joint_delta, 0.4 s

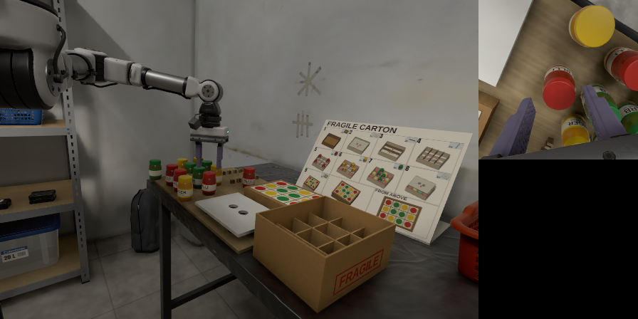R joints -73 100 95 117 83 80 94, 664 112 112, 0 0 -100, -69 73 0, 54. Torso joints 598. Base. Camera 300 -546 302, 58 79 -22, 81 -58 6

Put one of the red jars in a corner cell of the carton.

R505489517499517489497500
